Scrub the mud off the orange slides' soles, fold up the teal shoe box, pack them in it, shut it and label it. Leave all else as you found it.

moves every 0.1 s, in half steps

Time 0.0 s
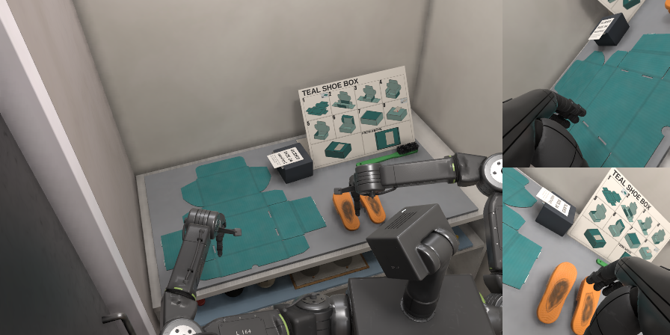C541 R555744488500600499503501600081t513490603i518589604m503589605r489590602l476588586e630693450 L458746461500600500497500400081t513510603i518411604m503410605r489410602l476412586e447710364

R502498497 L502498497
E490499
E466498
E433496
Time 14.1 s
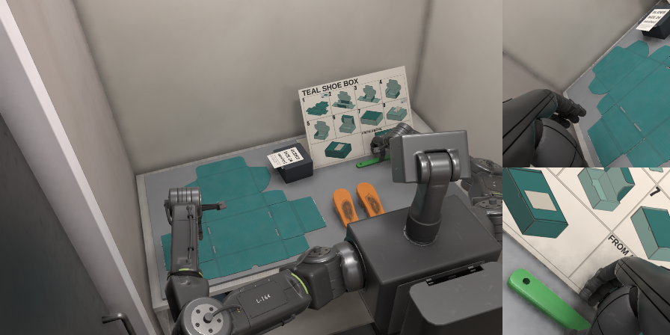C541 R594786581498600506475494597035t513516604i518563605m503564605r490564602l477566591e647738495 L446721455500600500525500403081t513510603i518411604m503410605r489410602l476412586e462685359

R502520502496500500500
R500524502496500500500
R500524502496500498500
R502520500496500498500
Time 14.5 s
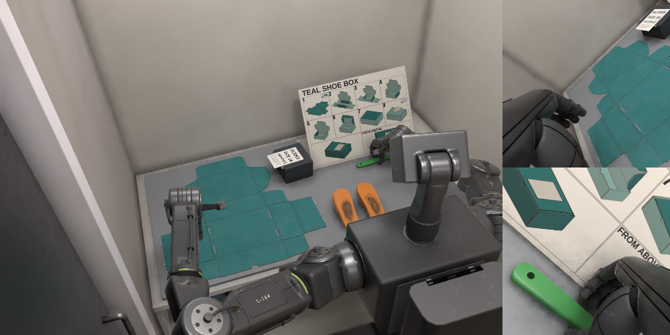C541 R594790581499600503475497597035t513516604i518563605m503564605r490564602l477566591e645739496 L446721455500600500525500403081t513510603i518411604m503410605r489410602l476412586e462685359

R504514500
hold
hold
R502506500
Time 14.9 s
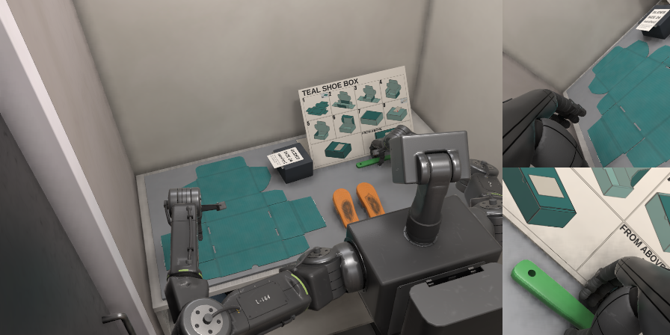C541 R594790581499600502474498597035t513516604i518563605m503563605r490564602l477566591e644739496 L446721454500600500525500403081t513510603i518411604m503410605r489410602l476412586e462685359

hold
Rt499499500
R502506498t499504500i500496500m500495500r500495500l500494500
hold
Ri500496500m500495500r500495500l500494500
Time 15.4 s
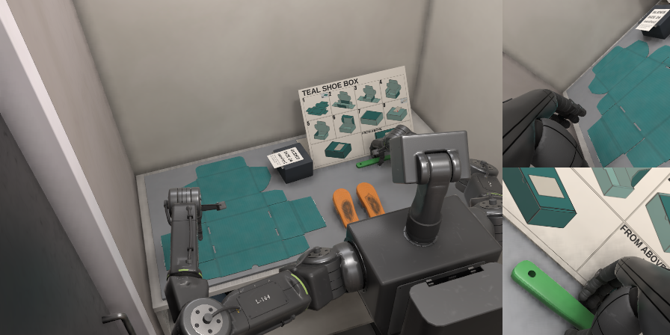C541 R594790581499600502474498597032t513516604i518560605m503560605r490560602l477561591e643739496 L446721455500600500525500403081t513510603i518411604m503410605r489410602l476412586e462686359

Rt500504500i500496500m500495500r500495500l500495500
Rt500504500i500496500m500495500r500495500l500495500
Rt500505500i500496500m500495500r500495500l500495500
Ri500496500m500495500r500495500l500495500
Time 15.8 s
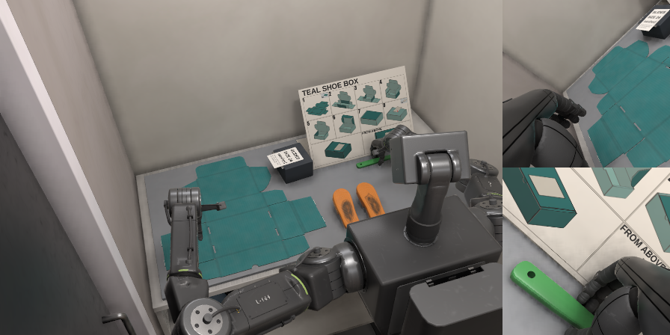C541 R594790581499600502474498597026t513517604i518556605m503554605r490554602l477555592e643739496 L446721455500600500525500403081t513510603i518411604m503410605r489410602l476412586e462686359

Rt500506500i500496500m500495500r500495500l500495500
Rt500507500i500496500m500495500r500495500l500495500
Ri500495500m500495500r500494500l500495500
Rt500503500i500495500m500500499r500500499l500495500
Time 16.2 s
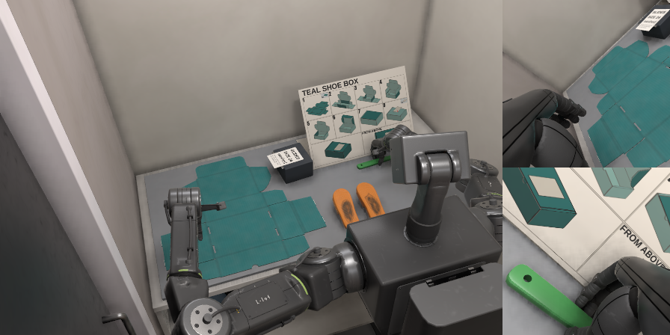C541 R594790581499600502474498597021t513517605i518551605m503549606r489549603l477549592e643739496 L446721455500600500525500403081t513510603i518411604m503410605r489410602l476412586e462686359

Rt500506499i500498500m500499499r500499499
Rt501520495i500494497m500496498r500497499
Rt503533489i499487494m500492497r500497499
Rt505541482i499482492m501490496r501495498
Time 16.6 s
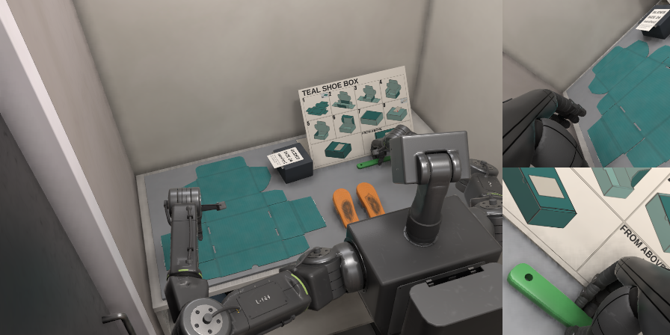C541 R594790581499600502474498597018t513519605i518550605m503548605r489549602l477545592e643739496 L446721455500600500525500403081t513510603i518411604m503410605r489410602l476412586e462686359

Rm501490495r501495498
R502504500t504539483i499481492m501489495
R502496496t503538483i497480491
R502484494
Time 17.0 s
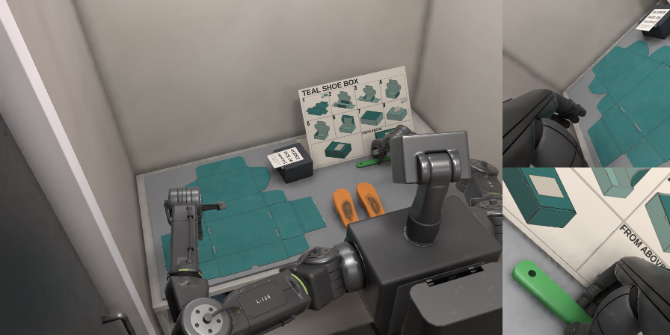C541 R594790581499600502474498597017t514520605i516551605m504549605r490548602l477545592e644739496 L446721455500600500525500403081t513510603i518411604m503410605r489410602l476412586e462686359

R502470492
R502458490
R504458490
R504464492
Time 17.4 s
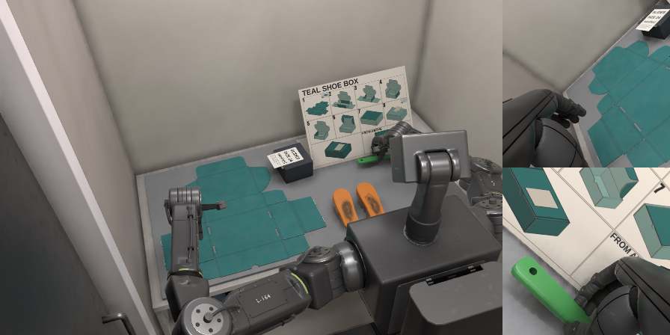C541 R595785580499600502475497597017t514520605i520551606m505549606r490547601l477545592e646738496 L446720455500600500525500403081t513510603i518411604m503410605r489410602l476412586e462686359

R502476496m499487493
hold
hold
hold
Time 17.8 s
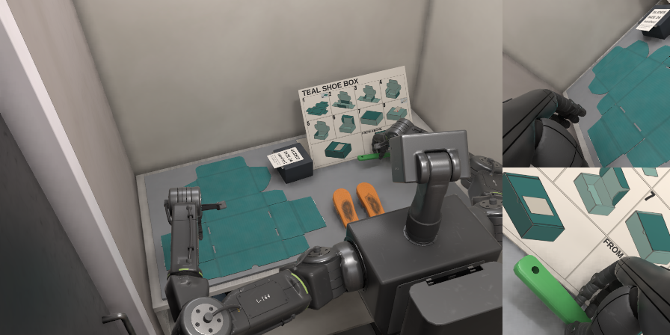C541 R595782580499600502474498597017t514520605i519551606m502549606r490546601l477545592e647737496 L446721455500600500525500403081t513510603i518411604m503410605r489410602l476412586e462686359

hold
R502490494498500504500 L508502508502500496500t500495501i500505501m500506500r500506500l500504502
R504480490496500508500 L516506518502500490500t500489501i500511501m500511500r500511500l500508504
R504470486494500512500 L528510532504500482500t500489501i500513501m500512500r500512500l500508504
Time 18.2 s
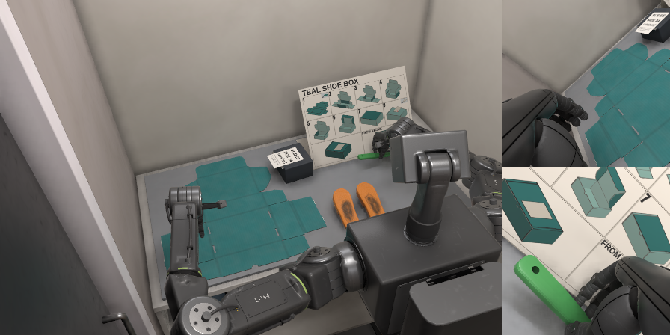C541 R595780579496600501475498597017t514520605i519551606m502549606r490546601l477545592e648737496 L448721457504600500525499403071t513503605i518420606m503419605r489418602l476418589e461686359

R506462484492500516500 L538514540506500476500i500506500m500503500r500506500
R504458482492500520500 L544518548508500472500t500489500i500504500m500502500r500505500l501505502
R506452480492500522500 L550522554510500470500t500499500i500501500m500502500r500502500l501500500
R506452478490500524500t501537483i497479490m502487493r500498500e528484492 L554526560510500466500t500498500i500503500m500505500r500504500l500503501
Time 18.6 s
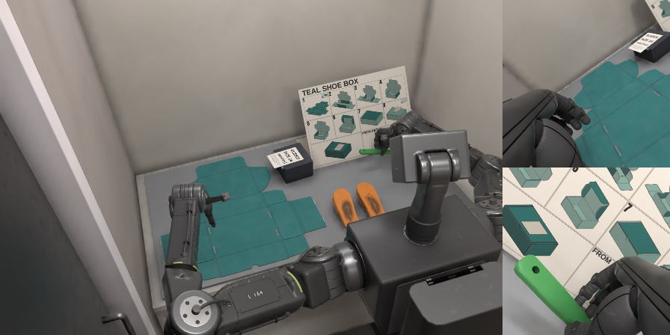C541 R595774576485599496475500597017t514520605i519551606m502549606r490546601l477545592e652735495 L455724465519598505525500403059t513495605i518425606m503423605r490424602l477422591e456689365

R508450478490500524500 L558528566510500464500i500499500m500502500
R504450474492500526500 L560530570510500462500t501485499i500506500m500502500
R502448472492500528500m503486492r500497499 L560530572510500462500t500499500i500501500m500502500
R496444470492498530500 L560528572510498462500t500493500i500505500m500504500
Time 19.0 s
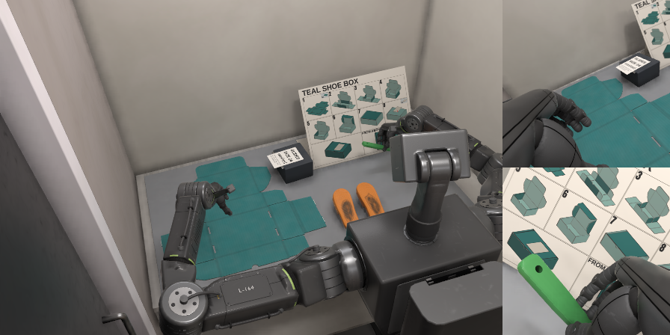C541 R595765572471595492475501597017t513520605i518551606m500548605r489546602l477545592e657733493 L465729478540591510525499403049t513489605i518428606m503426605r490427602l476424591e450695374

R492442468490498532500 L560526570512498462500t499507500i500499500m500501500
R490442466490500534500 L558526566512498462500
R488444464490500534500m504485492 L554524560510500466500
R488446466492500532500 L548522554508500468500
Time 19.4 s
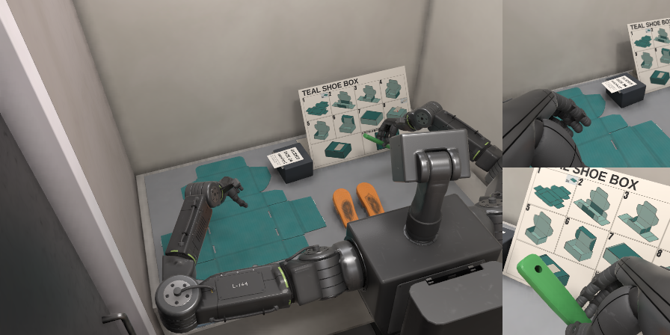C541 R592756567454588487475501597017t513520605i518551605m506548605r489546602l477545592e662733490 L475733489558580514525499403054t512494605i518428606m503427605r490427602l476424591e446704384

R488452468492500530500t501537483m502486492r501497499 L544520548508500472500
R490460472494500526500m496489494 L536516538508498478500
R492468478494500520500t505537484i498481491r501497499 L528512530506498484500
R494480484t509536484m497485492r500498499 L518508518504498490500
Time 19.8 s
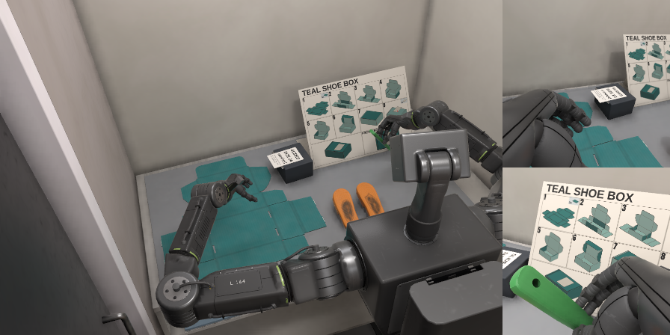C541 R590749562442580484475501597017t506521604i516550605m503551606r490542600l477545592e665733488 L481736496567572518526500403055t512494605i518428606m503427605r490427602l476424591e445710391

Rt512536484m501482490
R500496496500500502500
Rm502484491r500501501 L502498498
hold
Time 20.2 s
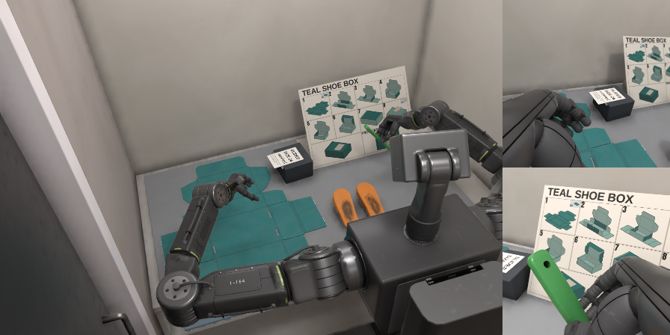C541 R590749562441579483474501597016t515521605i514551605m500547604r490540600l477545592e666733488 L481736497568571518526500403055t512494605i518428606m503427605r490427602l476424591e445711392

hold
R494492492500500504500t501537483i503478490 L514500504502500494500
R484486484498500508500 L528504514502500488500
R474478478496500514500t499536483m504487493 L546510524504500482500
